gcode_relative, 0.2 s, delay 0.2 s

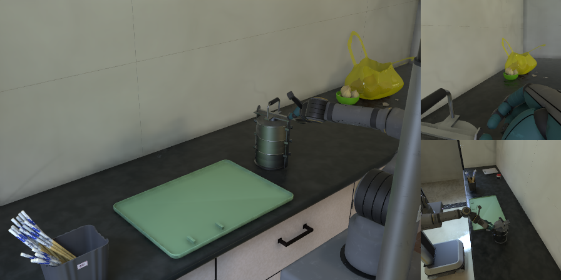R 595 -325 194, 78 5 -62, 16 -98 13, 3, tips 15 27 89, 16 49 90, 6 37 60. Base. Camera -385 852 819, 69 -58 -43, -65 -76 -1

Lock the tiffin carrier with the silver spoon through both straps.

G91 G1 X-22.1 Y-4.1 Z-0.3 A1.6 B1.3 C1.2 S4.4
M100 (thumb) 0.5 1.6 -0.3
M100 (index) -1.0 1.8 0.2
